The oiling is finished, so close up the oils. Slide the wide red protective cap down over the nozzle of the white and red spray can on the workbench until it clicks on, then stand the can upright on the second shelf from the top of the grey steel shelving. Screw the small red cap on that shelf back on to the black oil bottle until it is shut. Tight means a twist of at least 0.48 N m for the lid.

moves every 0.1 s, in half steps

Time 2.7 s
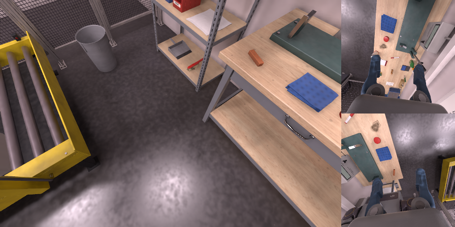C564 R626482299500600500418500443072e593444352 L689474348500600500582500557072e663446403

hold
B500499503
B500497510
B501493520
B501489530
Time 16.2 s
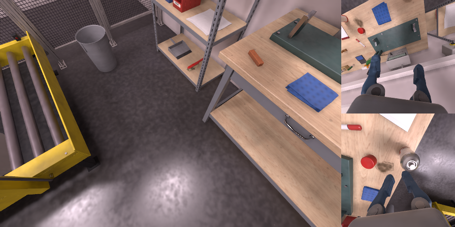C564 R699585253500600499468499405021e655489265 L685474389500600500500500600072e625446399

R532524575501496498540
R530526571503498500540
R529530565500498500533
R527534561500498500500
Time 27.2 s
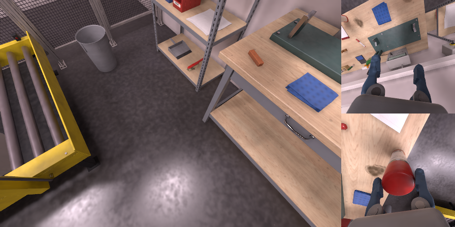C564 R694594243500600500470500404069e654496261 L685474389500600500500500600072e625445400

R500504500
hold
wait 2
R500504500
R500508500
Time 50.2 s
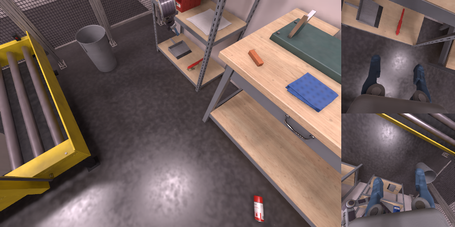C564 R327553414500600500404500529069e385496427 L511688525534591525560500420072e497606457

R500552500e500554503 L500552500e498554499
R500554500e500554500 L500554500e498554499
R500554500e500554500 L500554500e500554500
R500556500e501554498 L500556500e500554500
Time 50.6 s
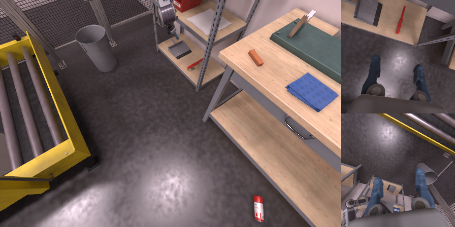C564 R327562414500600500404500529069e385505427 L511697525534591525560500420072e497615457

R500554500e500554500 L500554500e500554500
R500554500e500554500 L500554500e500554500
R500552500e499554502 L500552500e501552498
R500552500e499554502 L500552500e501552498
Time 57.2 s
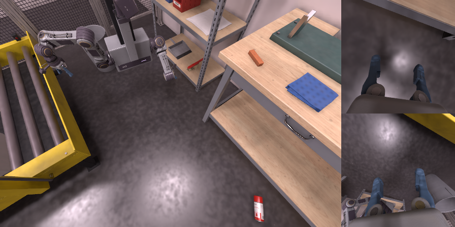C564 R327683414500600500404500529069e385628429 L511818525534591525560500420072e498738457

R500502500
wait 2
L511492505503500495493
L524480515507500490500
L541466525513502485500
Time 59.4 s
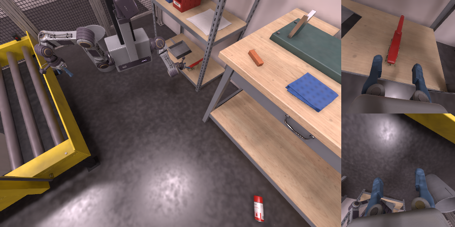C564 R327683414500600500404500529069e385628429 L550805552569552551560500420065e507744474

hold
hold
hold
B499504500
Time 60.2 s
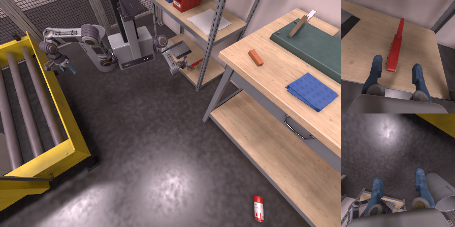C564 R334683421500600500404500529069e392628437 L557806559569551551560500420065e514744482

B493518500
hold
hold
hold
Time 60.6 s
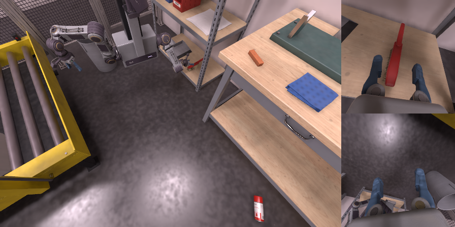C564 R338683425500600500404500529069e396628440 L561806562569552551559500420065e517744485

hold
hold
hold
hold
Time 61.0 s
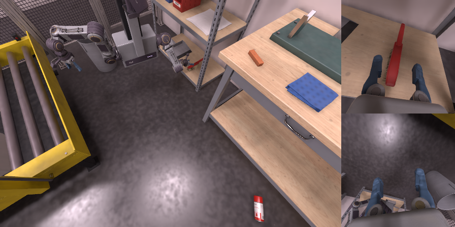C564 R339684426500600500404500529069e396628440 L562805564569551551560500420065e517744485

hold
hold
hold
hold
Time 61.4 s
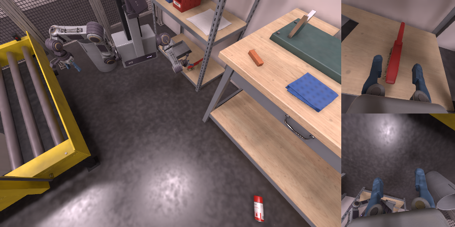C564 R338683425500600500404500529069e396628440 L561805563569551551560500420065e517744485

hold
L500508500
L504516505
L512528511500502500500
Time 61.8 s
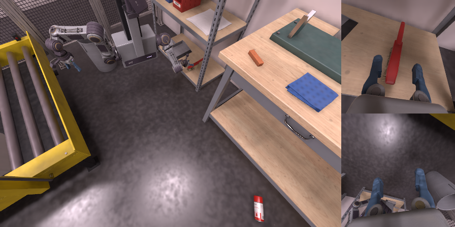C564 R338683425500600500404500529069e396628440 L561806563569551551559500420065e517745486

L516536516
L514542515501504498500
L512542514
L512544511
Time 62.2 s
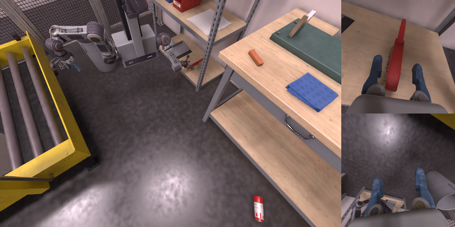C564 R338683425500600500404500529069e396628440 L564813565570550550558500419065e515747493

L515544510500502500500
L516544512
L516544512500502500500
L513542512
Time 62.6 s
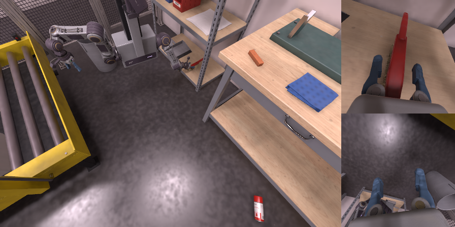C564 R338683425500600500404500529069e396628440 L567820567571550550558500418065e513750501

L510538510
L508530506
L505524503
L504514501
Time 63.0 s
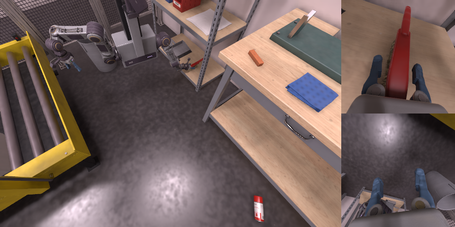C564 R338683425500600500404500529069e396628440 L568825569571550550557500418065e511751510

hold
hold
hold
L500510497500500500497
hold
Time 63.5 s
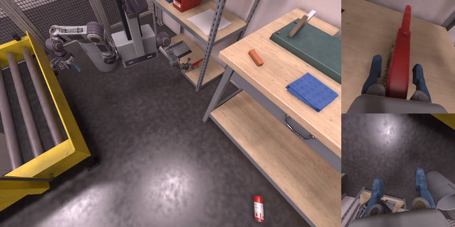C564 R338684425500600500404500529069e396628440 L569826569571550549557500418067e511751510

hold
hold
hold
L498502496497500505500
L495496494493500510500
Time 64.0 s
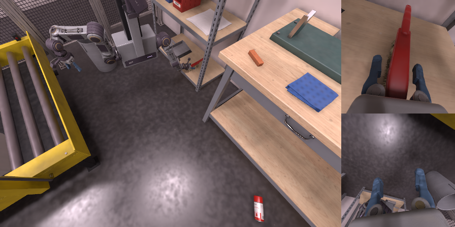C564 R338684425500600500404500529069e396628440 L569826569571551549557500418067e511751510

L495496494487500518500
L495500494483500524500
L498508496479500529500
L500514497478500531500
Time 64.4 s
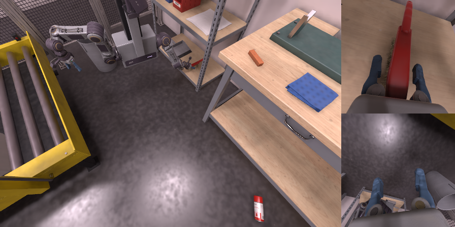C564 R338683425500600500404500529069e396628440 L568825569565562545557500418065e516749504

L498518499481500526500
L502512501486500520500
L503508502491500513500
L503506502
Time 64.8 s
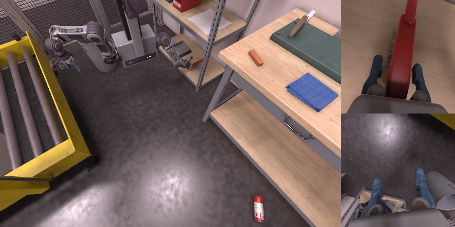C564 R338683425500600500404500529069e396628440 L569828569556573539557500418064e519747505

L500504500
hold
L500502500499498502500
L500500500
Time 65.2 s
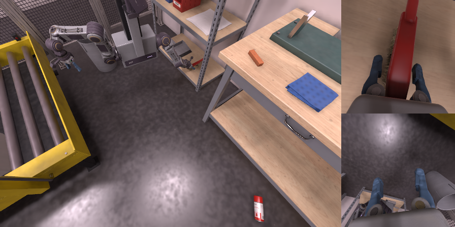C564 R338683425500600500404500529069e396628440 L569828569555574538557500418064e519747505

hold
hold
L500500500500500500490
L500500500500500500490
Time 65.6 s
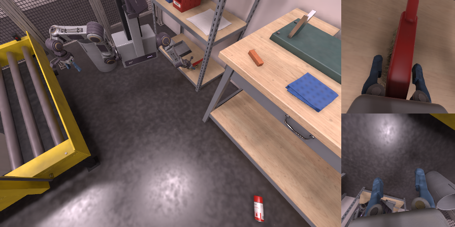C564 R338683425500600500404500529069e396628440 L569828569555574538557500418064e520747505

L500500500500500500490
L500500500500500500490
L500500500500500500490
L500500500500500500490
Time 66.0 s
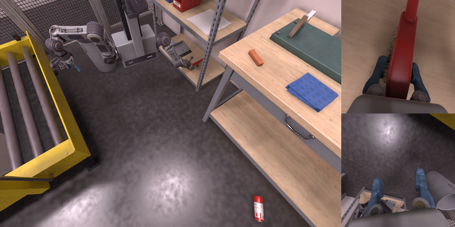C564 R338683425500600500404500529069e396628440 L569828569555575538557500418045e519747505

L499500502500500500490
L499500502500500500490
L500500500500500500490
L500498500500500500490
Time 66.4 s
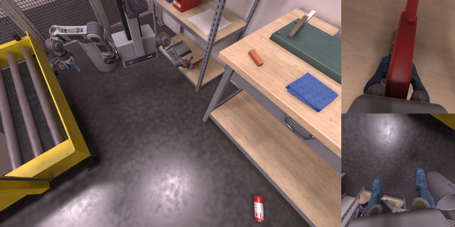C564 R338683425500600500404500529069e396628440 L568828569555575538557500418033e519747505

L500498500500500500490
L500498500500500500490
hold
hold
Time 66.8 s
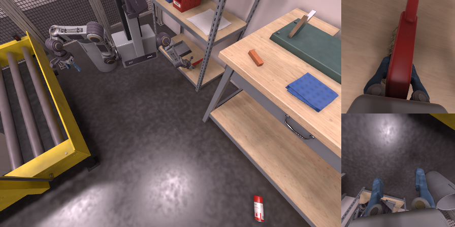C564 R338683425500600500404500529069e396628440 L568828569554575538557500418030e520747505

L502500501500500500490
hold
hold
hold
L500494500
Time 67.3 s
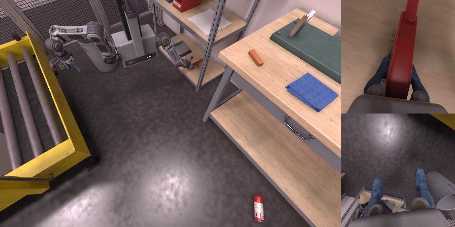C564 R338683425500600500404500529069e396628440 L569828569554575538557500418029e520747505

L500486497
L500478497
L498474496
L498470496
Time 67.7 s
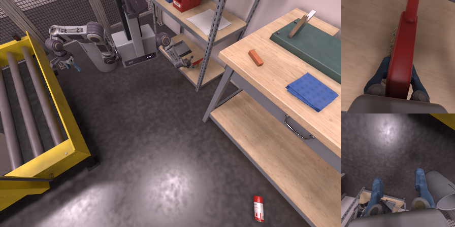C564 R338683425500600500404500529069e396628440 L568825568554575538557500418029e520746502

L498466499
L498466499
L498470499501500498500
L498476499
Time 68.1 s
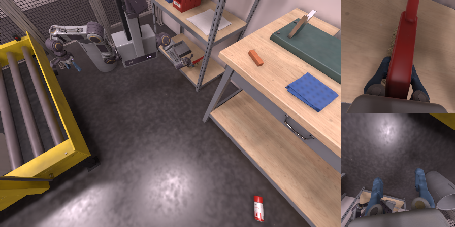C564 R338683425500600500404500529069e396628440 L568820568554575538557500418029e522745498

L498484499
hold
hold
hold
hold
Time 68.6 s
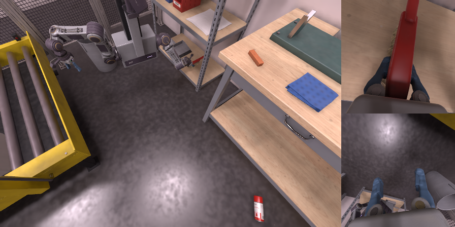C564 R338683425500600500404500529069e396628440 L567818568555575538557500418029e522745496

B501496500
B502489499
B504480498
B506472497
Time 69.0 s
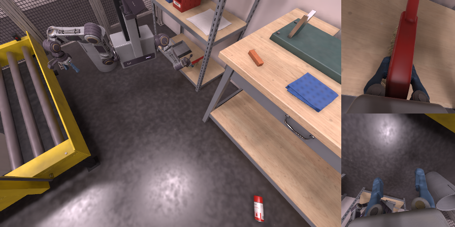C564 R333684423500600500404500530069e392628437 L564818564555575538557500418029e518745493

L492502494501500498500 B507465497
L495500497 B508458497
B510452496
B511446495
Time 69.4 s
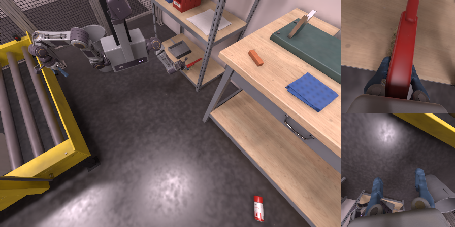C564 R317684412500600500405500531069e377628428 L548818552556574537556500417029e504745482

B512441495
B512437495
B513434494
B513432494
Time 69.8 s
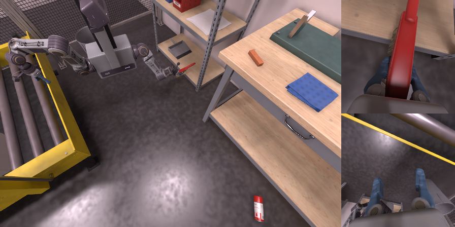C564 R292683398500600500405500532069e353628413 L525818533556574536555500416029e481745466

B514431494
B514430494
B514430493
B513432494
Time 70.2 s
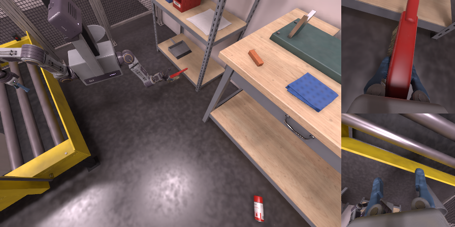C564 R264683383500600500406500534069e326628397 L501818514557574535553500415029e455745447

B513435494
B512438495
B512442495
B511448495
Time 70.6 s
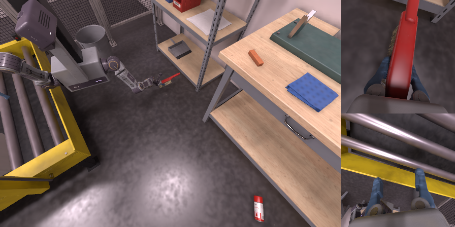C564 R240683371500600500407500536069e302628383 L479818498557574534552500414029e431745431

B509454496
B508460497
B507466497
B505474497
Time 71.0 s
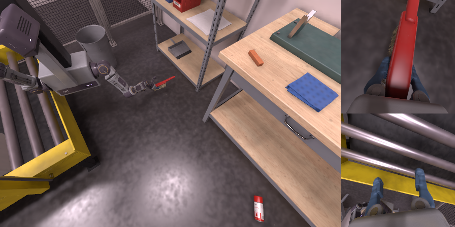C564 R225683363500600500407500536069e286628374 L465818487558574534551500414029e416745421

B503482498
B502490499
B501497499
B501503494
